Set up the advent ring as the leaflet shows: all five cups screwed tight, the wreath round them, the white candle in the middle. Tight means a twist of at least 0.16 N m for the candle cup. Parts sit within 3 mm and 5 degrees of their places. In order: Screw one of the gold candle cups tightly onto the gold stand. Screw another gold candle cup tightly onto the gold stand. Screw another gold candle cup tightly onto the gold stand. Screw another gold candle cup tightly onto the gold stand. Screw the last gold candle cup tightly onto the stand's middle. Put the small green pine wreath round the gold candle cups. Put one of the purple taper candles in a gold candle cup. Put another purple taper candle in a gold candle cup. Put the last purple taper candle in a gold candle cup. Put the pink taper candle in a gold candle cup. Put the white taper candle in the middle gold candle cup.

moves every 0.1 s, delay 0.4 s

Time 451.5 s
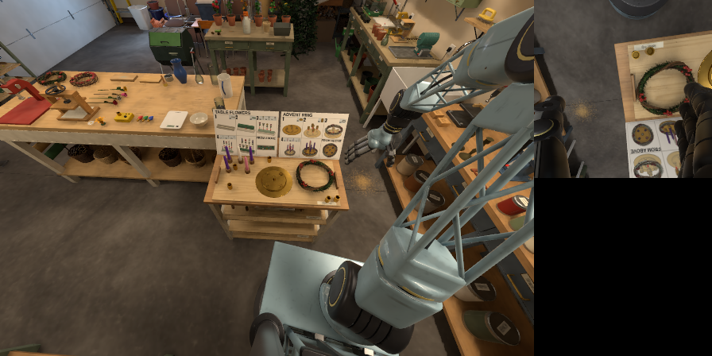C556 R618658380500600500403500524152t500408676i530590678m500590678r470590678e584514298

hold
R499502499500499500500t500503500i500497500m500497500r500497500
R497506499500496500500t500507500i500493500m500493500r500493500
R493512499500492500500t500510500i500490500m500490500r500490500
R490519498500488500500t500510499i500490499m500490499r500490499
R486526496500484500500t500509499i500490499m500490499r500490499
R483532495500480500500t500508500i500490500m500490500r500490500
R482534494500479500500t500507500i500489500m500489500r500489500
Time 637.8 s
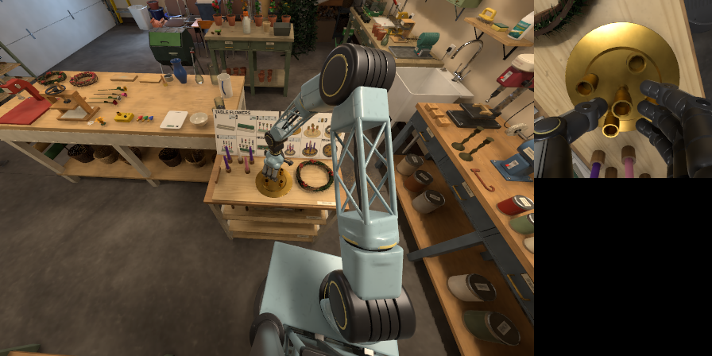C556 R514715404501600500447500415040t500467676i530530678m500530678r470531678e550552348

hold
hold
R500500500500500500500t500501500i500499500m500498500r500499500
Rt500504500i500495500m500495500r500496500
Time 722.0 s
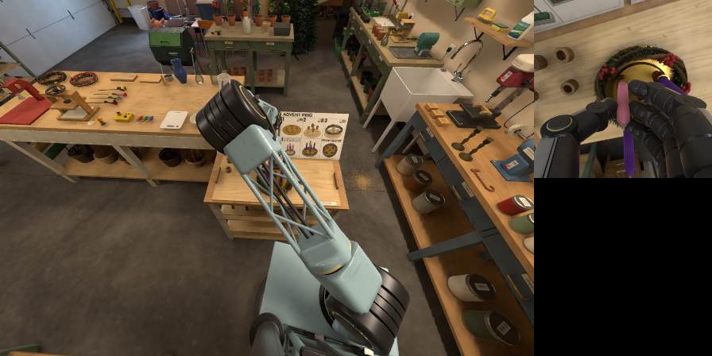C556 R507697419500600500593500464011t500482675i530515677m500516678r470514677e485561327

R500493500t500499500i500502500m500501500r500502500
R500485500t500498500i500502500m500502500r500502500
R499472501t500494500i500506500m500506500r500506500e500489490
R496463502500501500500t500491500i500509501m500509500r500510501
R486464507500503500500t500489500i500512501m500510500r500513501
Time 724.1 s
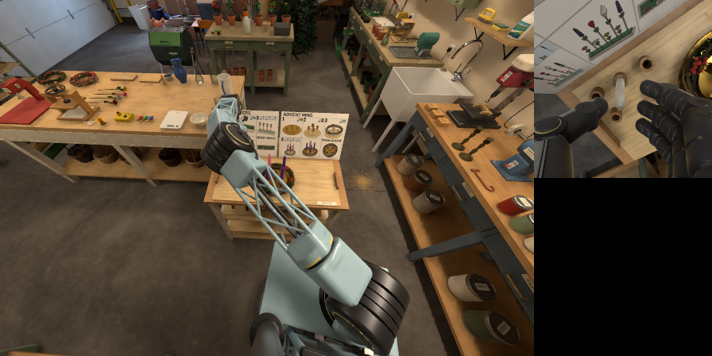C556 R460700445501600499576499435039t500468676i530531678m500530679r470530678e476594336

hold
R500500499t500501500i500498500m500497499r500498500
R500500498t500505500i500495500m500494499r500495500
Rt500508500i500492500m500490500r500492500
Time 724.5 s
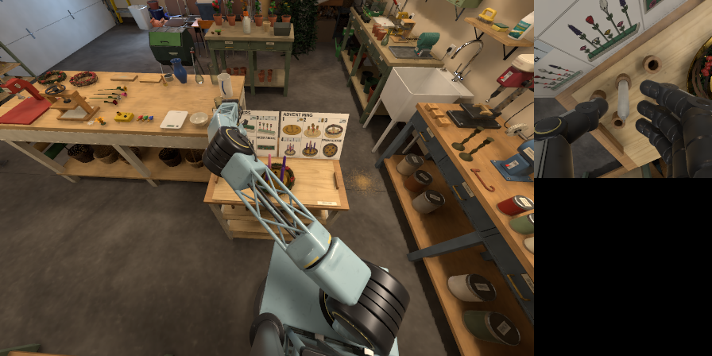C556 R459705445500600500575500434039t500468676i530531678m500530679r470530678e475598337

Rt500511500i500489500m500489500r500489500
R500500500500499500500t500505500i500497500m500501500r500497500
Rt500507498i500496499m500497499r500496499
Rt500501500i500499500m500498500r500499500
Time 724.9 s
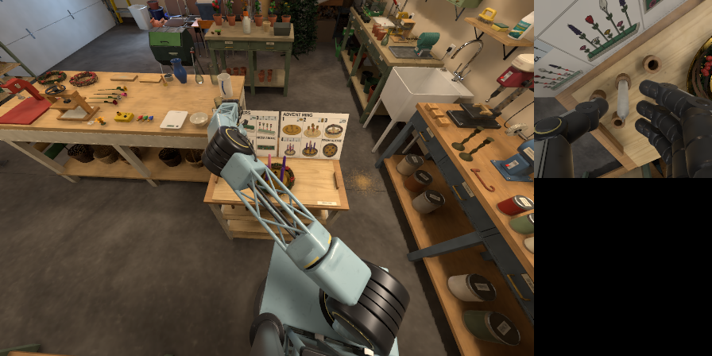C556 R459705445500600500575500434036t500468676i530529678m500528678r470529678e475597336

Rt500504500i500495500m500495500r500495500
Rm500496500
R501499499t500501500i500499500m500499500r500499500
R501493499t500508497i500496498m500495498r500496498
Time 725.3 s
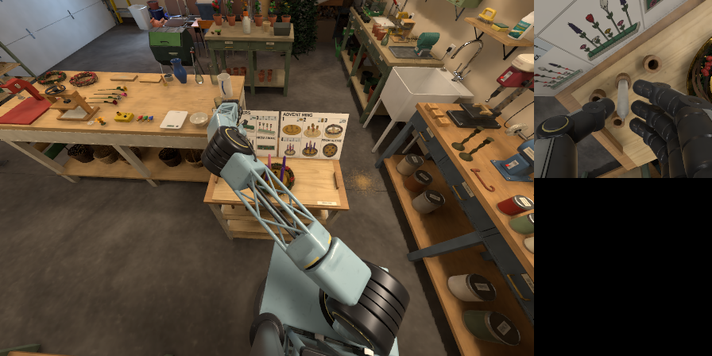C556 R459705444500600500576500435022t500477676i530521678m500521678r470521678e475597336

R501485499t500514494i500493497m500492497r500493497
R504473495t500513495i500494498r500494498
R511465488t500510496m500492497
R521464476t500507497m500490497
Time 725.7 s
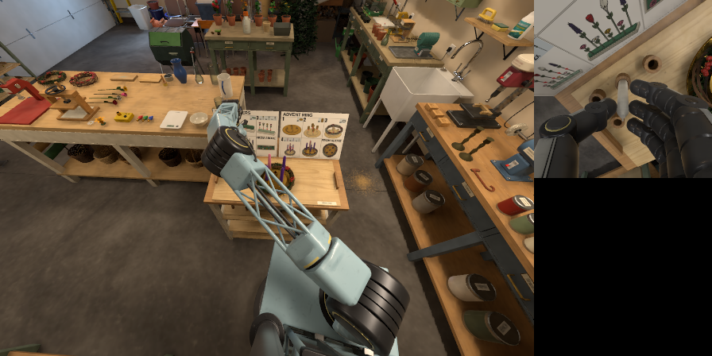C556 R459705444500600500576500435015t500480675i530517678m500518678r470517678e475597336

R532470465500501499500t500505498
R536476459499502499500t500504499e495456468
R538479458i500501501r500501501e498458469
R540481459499501499500t500503499e502460471
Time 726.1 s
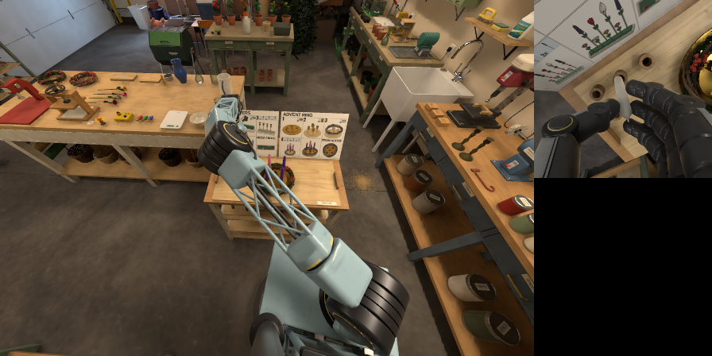C556 R461695442499600500576501435011t500485673i530512676m500519678r470512676e475589333

R544482460499501499500t500503499m500490497e507461474
R548485464499501499500m500493498e511466479
R553488469499501499500t500502499i500501500r500501500e514470486
R556494477t500502500m500493498e517476494
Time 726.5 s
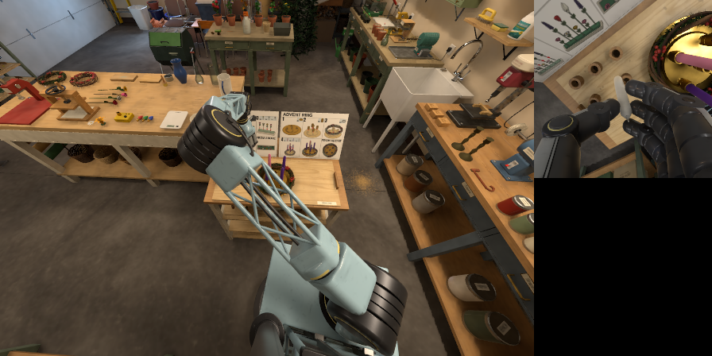C556 R475685427499600501575501434011t500484674i530512676m500519678r470511676e473569320

R556498483m500492498e518483502
R549503489t500502500e515490507
R538506493m500493498r500501501e511495508
R521506496i500501501m500495498
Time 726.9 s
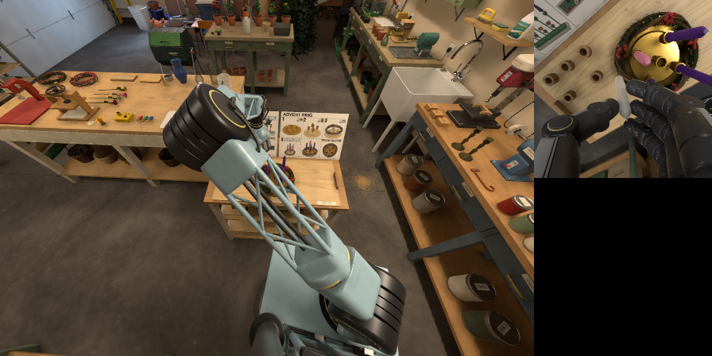C556 R494679412499600501574501433012t500483674i530512677m500518678r470512676e478554311

R508504498t500502499
hold
Rt500501499i500501500r500501500
Rt500501500m500496499
